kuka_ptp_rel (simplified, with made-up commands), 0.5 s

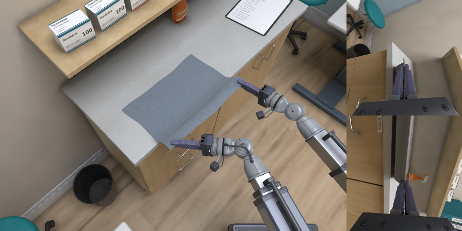R joints -29 102 104 48 -21 40, 741 291 974, 69 69 -23, 16 17 97, 2. L joints 22 2 18 -74 -60 -17, 479 554 974, 16 96 -23, 19 20 96, 2. Torso joints 540. Camera 130 550 1865, 46 1 -89, 0 -100 -1

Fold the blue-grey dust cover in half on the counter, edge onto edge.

R: PTP_REL {A1 0.13, A2 -0.4, A3 -0.4, A4 0.67, A5 0.02, A6 -0.66}
R: GRIP(0.0)
L: PTP_REL {A1 -0.04, A2 0.7, A3 -1.0, A4 -0.42, A5 -0.03, A6 0.69}
L: GRIP(0.0)
